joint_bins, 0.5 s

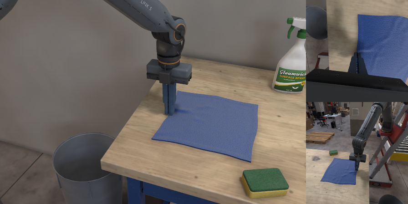R joints -62 50 80 -4 49 -24, 365 612 917, 5 -1 -100, 100 -2 5, 3. Torso joints 705. Camera 592 -181 1512, -28 78 -56, 94 34 1

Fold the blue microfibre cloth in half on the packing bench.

133 126 118 129 139 122 0 128
